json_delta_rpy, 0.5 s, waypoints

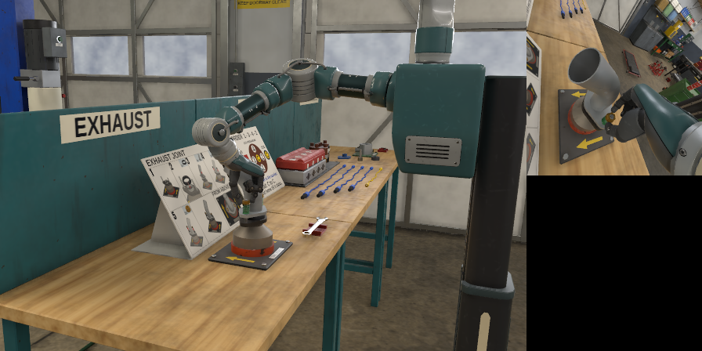R 497 -48 168, 3 -10 -99, -61 -79 6, 12, tips 15 28 124, 15 66 126, 6 43 74, -10 41 65, -21 39 59. Base. Camera -5 1110 491, 36 -91 -20, -93 -37 2

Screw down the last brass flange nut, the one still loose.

{"arm": {"position": {"x": 0.6, "y": 0.5, "z": -1.1}, "grip": 0.06, "thumb": {"thumb_x": 0.0, "thumb_y": 4.0, "thumb_z": 0.0}, "index": {"index_x": 0.1, "index_y": -5.4, "index_z": 0.0}, "middle": {"middle_x": -0.2, "middle_y": 0.4, "middle_z": 0.5}, "ring": {"ring_x": 0.0, "ring_y": 0.0, "ring_z": -0.3}, "little": {"little_x": -0.1, "little_y": 0.3, "little_z": -0.2}}, "base": {"forward": 0.1, "left": 0.0, "turn_left": 0.0}}
